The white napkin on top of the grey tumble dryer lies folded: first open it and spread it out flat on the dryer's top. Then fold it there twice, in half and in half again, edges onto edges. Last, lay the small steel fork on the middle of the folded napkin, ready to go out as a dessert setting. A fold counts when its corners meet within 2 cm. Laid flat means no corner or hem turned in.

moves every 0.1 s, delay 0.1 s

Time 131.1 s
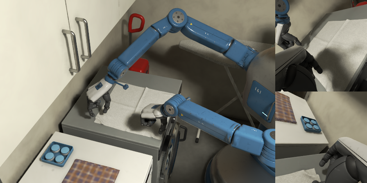C541 R449788546495600497411494454028t521532676i521602678m509562605r486557593l469556585e558693633 L526788517499600500571501429039t521476677i522392678m509439606r486443594l470444585e632720426

R507490502 L507492500501521499500
R506491501 L506493501500516499500
L504495500500509499500
R503497500
hold
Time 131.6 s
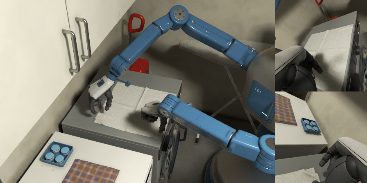C541 R452784547495600498411495454028t521532676i521602678m509562605r486557593l469556585e560691635 L529784517499600501543501410039t521476677i522392678m509439606r486443594l470444585e630729427

L502499500
Rt500501500 L502499500t500498500i500501500
R501500499500504500500t500503500i500495500e496505492 L501501499502496499500t500494500i500505500
R501502497500508500500e495505490 L499503497503490499500t500491500i500508500e502501497
R502505495500512500500i500498500e494506487 L498506496505486498500t500495500i500505500
